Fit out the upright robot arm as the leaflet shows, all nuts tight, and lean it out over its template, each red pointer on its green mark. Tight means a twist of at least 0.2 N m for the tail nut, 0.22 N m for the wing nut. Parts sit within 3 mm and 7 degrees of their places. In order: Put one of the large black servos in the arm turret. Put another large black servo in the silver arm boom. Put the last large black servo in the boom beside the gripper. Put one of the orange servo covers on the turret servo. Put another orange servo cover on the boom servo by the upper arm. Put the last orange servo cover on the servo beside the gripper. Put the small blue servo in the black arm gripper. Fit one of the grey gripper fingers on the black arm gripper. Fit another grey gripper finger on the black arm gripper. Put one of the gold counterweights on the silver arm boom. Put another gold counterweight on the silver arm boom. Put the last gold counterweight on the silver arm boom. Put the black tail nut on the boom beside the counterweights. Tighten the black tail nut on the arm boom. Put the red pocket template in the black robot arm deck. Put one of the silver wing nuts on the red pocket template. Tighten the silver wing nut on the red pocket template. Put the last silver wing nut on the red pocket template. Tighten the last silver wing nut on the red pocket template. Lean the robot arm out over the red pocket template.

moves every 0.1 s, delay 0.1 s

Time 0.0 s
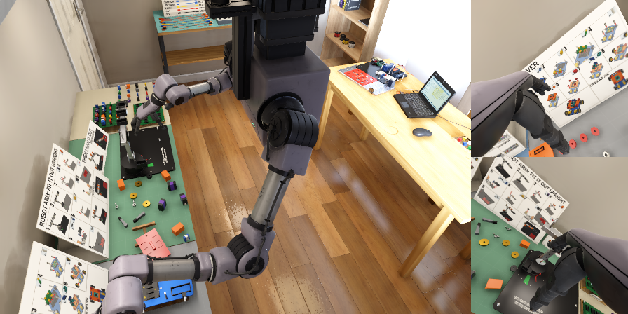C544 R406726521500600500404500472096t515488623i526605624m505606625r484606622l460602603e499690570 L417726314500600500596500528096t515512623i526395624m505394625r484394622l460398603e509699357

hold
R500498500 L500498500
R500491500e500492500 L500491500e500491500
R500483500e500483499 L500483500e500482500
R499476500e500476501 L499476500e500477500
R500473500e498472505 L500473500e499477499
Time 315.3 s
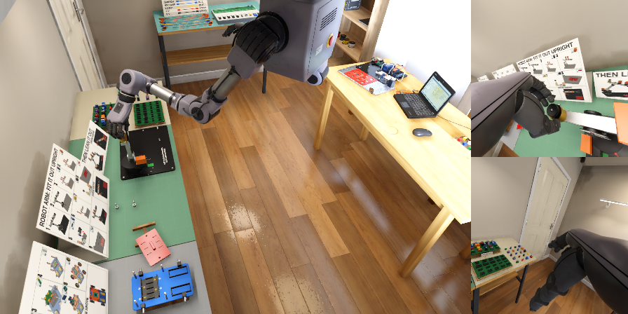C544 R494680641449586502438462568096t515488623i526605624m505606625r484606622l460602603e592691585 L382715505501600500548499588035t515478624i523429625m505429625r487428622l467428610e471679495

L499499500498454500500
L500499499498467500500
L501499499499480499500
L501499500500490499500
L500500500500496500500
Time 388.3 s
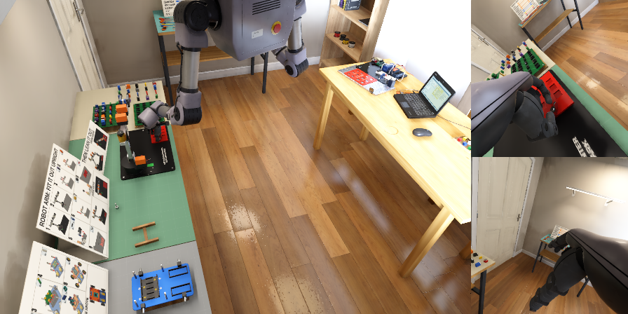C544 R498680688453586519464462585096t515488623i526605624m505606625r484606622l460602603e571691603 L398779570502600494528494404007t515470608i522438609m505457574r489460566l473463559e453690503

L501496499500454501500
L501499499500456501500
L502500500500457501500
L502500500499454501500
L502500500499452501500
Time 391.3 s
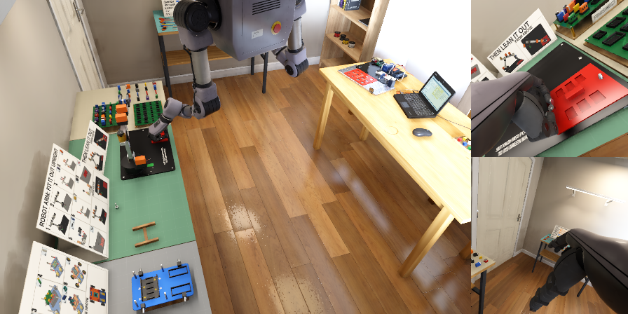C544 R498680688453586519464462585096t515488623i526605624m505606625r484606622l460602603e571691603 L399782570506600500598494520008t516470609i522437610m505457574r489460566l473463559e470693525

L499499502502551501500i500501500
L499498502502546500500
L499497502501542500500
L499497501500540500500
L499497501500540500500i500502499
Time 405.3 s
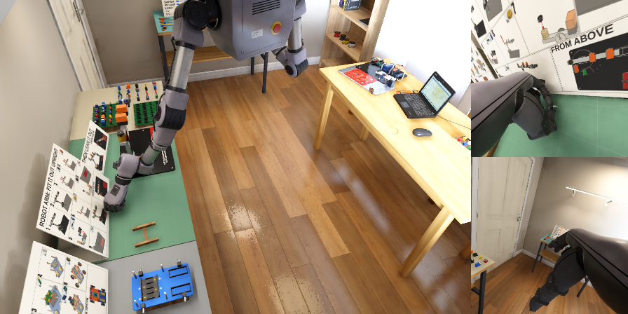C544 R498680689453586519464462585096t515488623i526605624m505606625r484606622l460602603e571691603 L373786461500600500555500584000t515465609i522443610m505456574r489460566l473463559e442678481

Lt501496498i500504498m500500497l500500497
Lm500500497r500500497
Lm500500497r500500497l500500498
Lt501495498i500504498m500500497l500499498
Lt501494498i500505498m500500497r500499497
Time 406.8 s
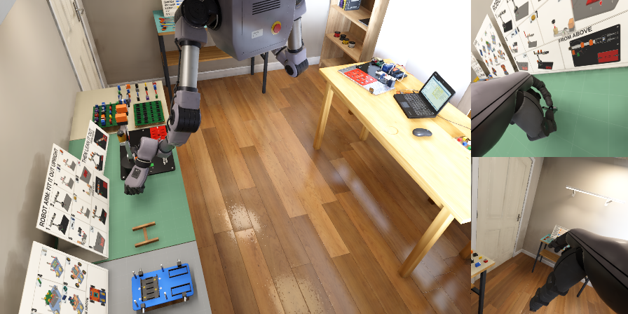C544 R498680689453586519464462585096t515488623i526605624m505606625r484606622l460602603e571691603 L394777479499600500548500588000t515465608i522444610m505455564r488458557l472460552e457673471

L534499549500492500500
L530498550500492500500
L526495553500491500500
L518493557500492499500
L511493558500493499500
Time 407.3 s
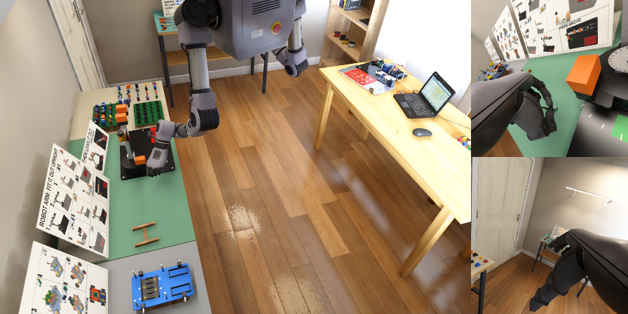C544 R498680689453586519464462585096t515488623i526605624m505606625r484606622l460602603e571691603 L410775505499600500534500594000t515465608i522444610m505455564r488458557l472460552e472682485

L501494554500494500500
L493495547500495500500
L488497536
L488498530
L490499522500499500500
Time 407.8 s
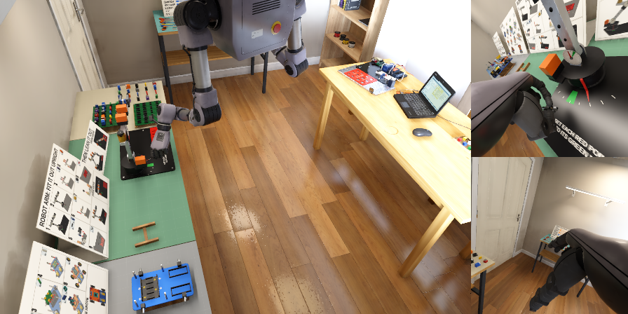C544 R498680689453586519464462585096t515488623i526605624m505606625r484606622l460602603e571691603 L408773530500600500527500596000t515465608i522444610m505455564r488458557l472460552e472690506

L491499516
L495499508
L499500503
hold
L500500500
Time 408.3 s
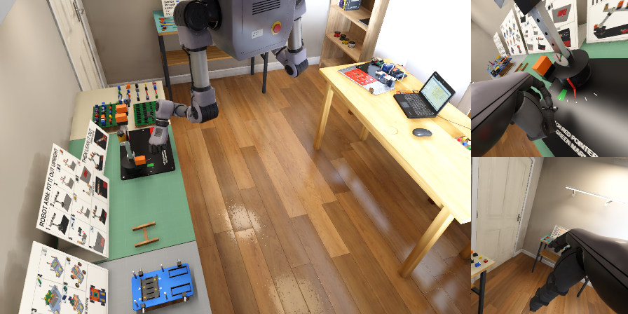C544 R498680689453586519464462585096t515488623i526605624m505606625r484606622l460602603e571691603 L405772536500600500526501597000t515465608i522444610m505455564r488458557l472460552e469692512

hold
B505496503
B514488507
B525479513
L500500503 B535472517
B542467521
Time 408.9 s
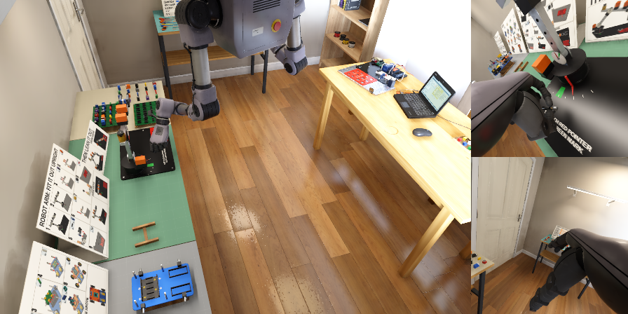C544 R496680695452586518463462585096t515488623i526605624m505606625r484606622l460602603e571691611 L406772540500600500524500597000t515465608i522444610m505455564r488458557l472460552e470692518

B548463524
B550461525
B550461525
B549461525
B544465523
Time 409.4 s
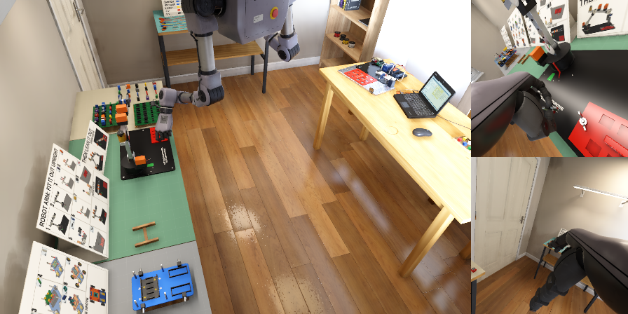C544 R484680725451586514456462581096t515488623i526605624m505606625r484606622l460602603e565691647 L407772563500600500515500599000t515465608i522444610m505455564r488458557l472460552e473692546

B537471519
B528478514
B519485510
B509493505
hold
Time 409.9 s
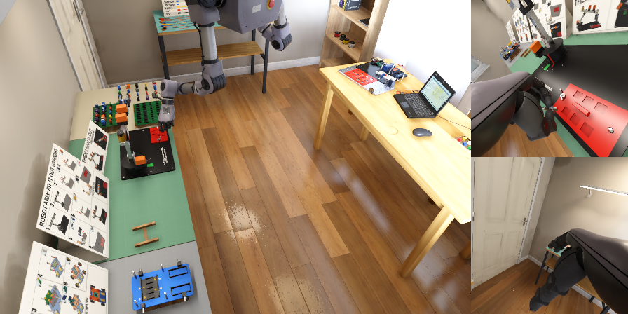C544 R473680746450586510450462578096t515488623i526605624m505606625r484606622l460602603e559691674 L407772580500600500509500600000t515465608i522444610m505455564r488458557l472460552e474692567

hold
hold
hold
hold
L492501507500499500500
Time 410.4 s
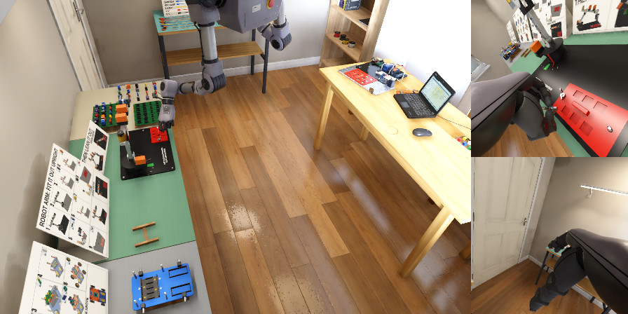C544 R472680746450586510450462578096t515488623i526605624m505606625r484606622l460602603e559691675 L407772579500600500509500600000t515465608i522444610m505455564r488458557l472460552e474692568

L483501516500497500500
L476501524500495500500
L474501527500493500500
L477503526501494500500
L480505523501496500500
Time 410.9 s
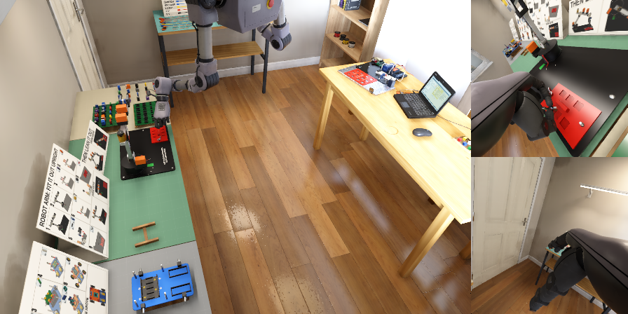C544 R472680746450586510450462578096t515488623i526605624m505606625r484606622l460602603e559691675 L398773588500600500502500600000t515465608i522444610m505455564r488458557l472460552e464694577

L487508516
L493508510500499500500
L498506504
L499503502
hold
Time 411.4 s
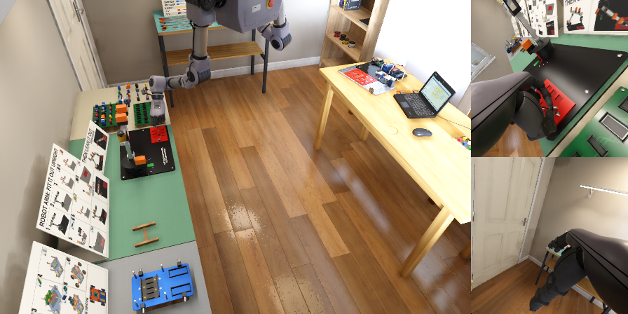C544 R472680746450586510450462578096t515488623i526605624m505606625r484606622l460602603e559691675 L392776596500600500498500600000t515465608i522444610m505455564r488458557l472460552e456693586

hold
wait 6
L501501500
L502504500
L503506500500500501500
L501506500t502493498m500500499r500499499l500499499
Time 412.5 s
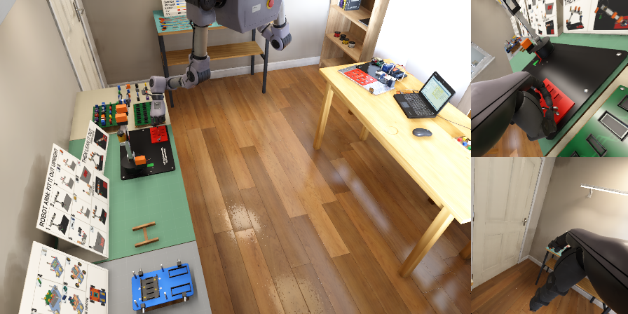C544 R472680746450586510450462578096t515488623i526605624m505606625r484606622l460602603e559691675 L392777596500600500498500600000t515465608i522444610m505455564r488458557l472460552e456693586

L500506500
L499505500
L501499499
hold
hold
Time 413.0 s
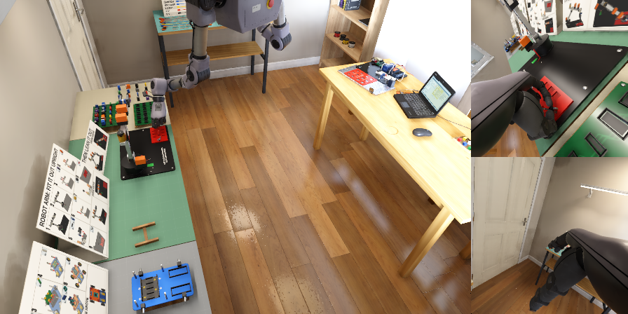C544 R472680746450586510450462578096t515488623i526605624m505606625r484606622l460602603e559691675 L392779596499600500498500600000t515465609i522445609m505455563r488457556l472459551e455693587

hold
L500500500
hold
hold
hold
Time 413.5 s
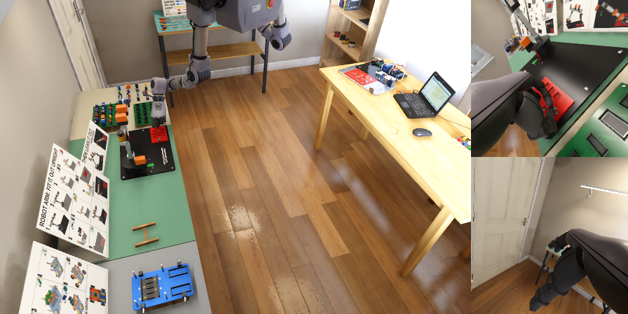C544 R472680746450586510450462578096t515488623i526605624m505606625r484606622l460602603e559691675 L392779596499600500498500600000t515465609i522445609m505455563r488457556l472459551e456693587

L499501501
L499501500
hold
L500500498
hold
L501501498
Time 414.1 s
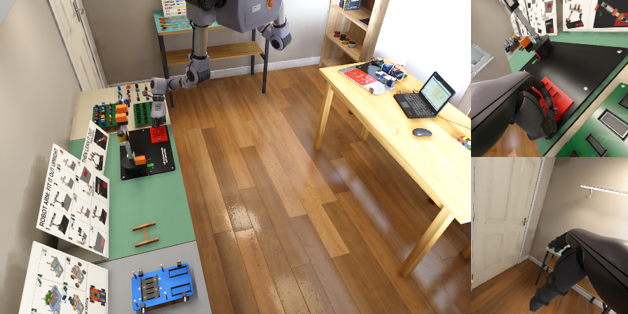C544 R472680746450586510450462578096t515488623i526605624m505606625r484606622l460602603e559691675 L392779596499600500498500600000t515466609i522445609m505455563r488457556l472459551e455693587

hold
L502501499
L501501500
L501501501t502493496i500505498
L500500501
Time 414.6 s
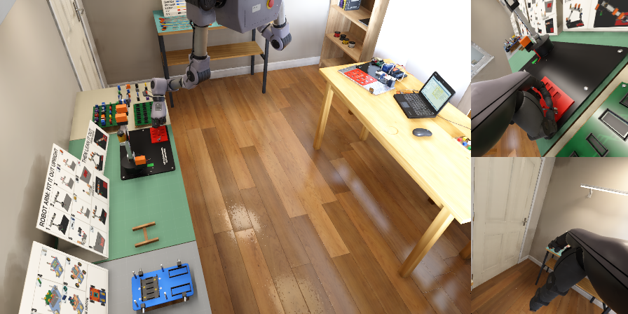C544 R472680746450586510450462578096t515488623i526605624m505606625r484606622l460602603e559691675 L392780596499600500498500600000t515466609i522445609m505455563r488457556l472459551e456693587

hold
L499501500
Lt501494497
L500500499
Lt501495497
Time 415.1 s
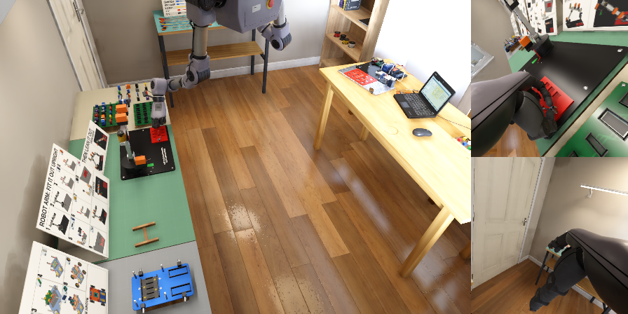C544 R472680746450586510450462578096t515488623i526605624m505606625r484606622l460602603e559691675 L392780596499600500498500600000t516465609i522444610m505455563r488457556l472459551e455693587

Li500505497
L500501500
L500503500
L500505501t502494497
L500505501t502493497i500506497
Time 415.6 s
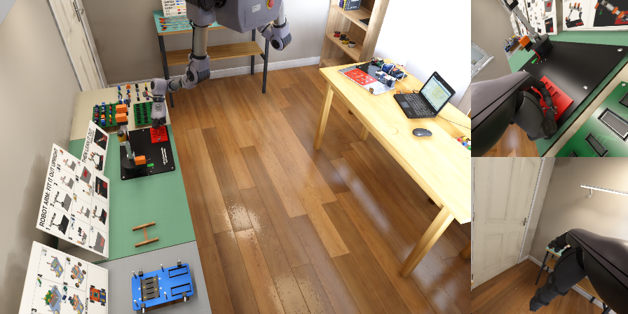C544 R472680746450586510450462578096t515488623i526605624m505606625r484606622l460602603e559691675 L392781596499600500498500600000t516466608i522445610m505455563r488457556l472459551e455693587

hold
L500500500i499506497
hold
Lt501492497
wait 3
Lt501496498i500503498
Lt500500499i500501500
Lt500501500i500499500
hold
Lt500502500i500498500
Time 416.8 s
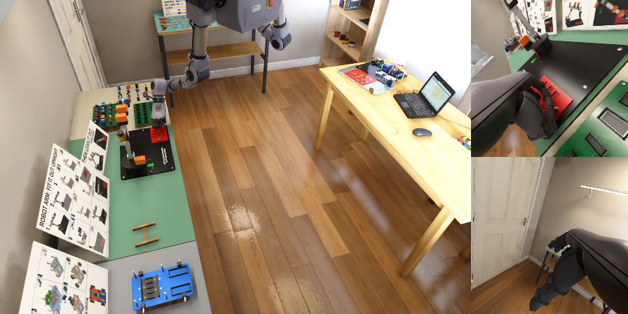C544 R472680746450586510450462578096t515488623i526605624m505606625r484606622l460602603e559691675 L392781596499600500498500600001t516466608i522444610m505455563r488457556l472459551e455693588

Lt500503500i500496500m500501503r500501502l500501502
Lt500505500i501494500m500501506r500501505l500501504
Lt500502500r500501505l500501504
Lm500500506r500501505l500501505
Lm500500505r500501505l500501504
L500501500502512499500m500500505r500501504l500501504
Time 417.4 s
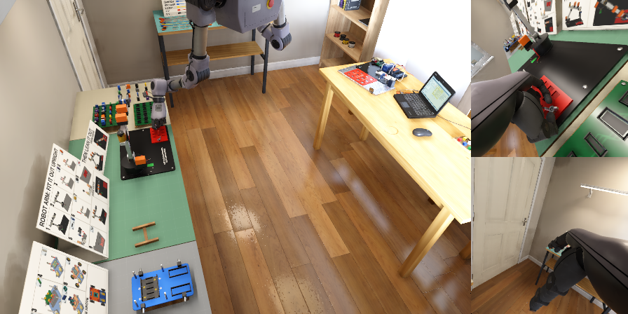C544 R472680746450586510450462578096t515488623i526605624m505606625r484606622l460602603e559691675 L392781596499600500498500600008t516470608i522438610m505456569r488458561l473461555e455693588

L500502499504533498500r500501503l500501502
L501502497504549498500r500501502
L500501498502554499500
L499500499501555500500
L499500499501556501500
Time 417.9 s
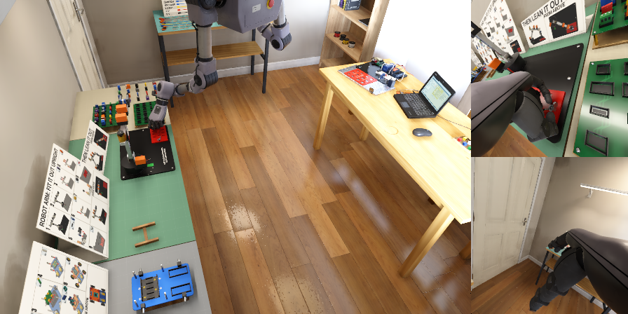C544 R472680746450586510450462578096t515488623i526605624m505606625r484606622l460602603e559691675 L392782596504600504555495583008t516470608i522438610m505457574r489460566l473462559e466694577

L499500499501556501500
L498499499501557501500
L498499500501553500500
L498499500501545500500
L498500500501540501500
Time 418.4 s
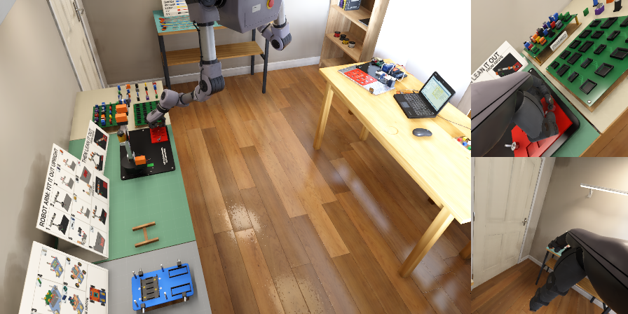C544 R472680746450586510450462578096t515488623i526605624m505606625r484606622l460602603e559691675 L392782595506600499600494498008t516470609i522437610m505457574r489460566l473462559e473690559

L499500500501539501500
L499500500501537500500t499500500i500501499
L499499500500538499500
L499499501500538499500
L500500501500540499500
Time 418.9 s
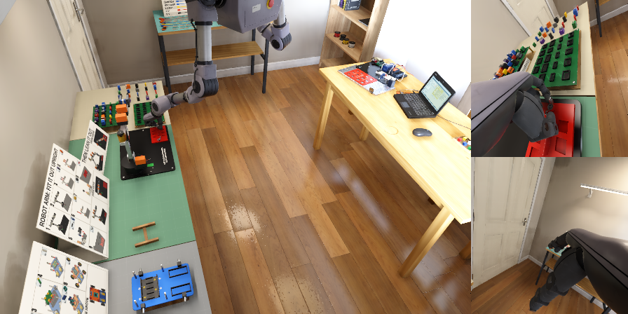C544 R472680746450586510450462578096t515488623i526605624m505606625r484606622l460602603e559691675 L391782595504600496575495434008t516470609i522437610m505457574r489460566l473462559e466687549

L500500501500543500500
L500499502500549499500
L501498502501543499500
L500494500501508499500
L501491498500470498500i500502499
